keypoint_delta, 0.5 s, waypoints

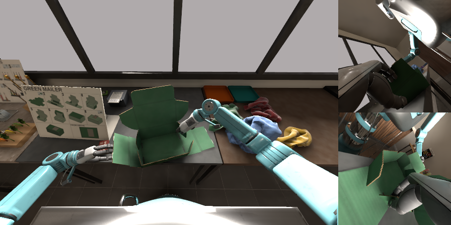R 79 553 340, -13 96 25, -88 0 -47, 0, tips 14 37 123, 20 49 124, 4 52 123. L -262 526 200, 80 56 22, -54 83 -15, 54, tips 15 -12 124, 21 -81 125, 4 -81 125. Base. Head 0 49. Camera 1454, 0 75 66, 100 0 0

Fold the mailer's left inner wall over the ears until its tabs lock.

R501511485494496513494496513t505523490i499484491m500497498 L525492508496503500501496502t500500500i500500500m500500500 B500500500 E501500
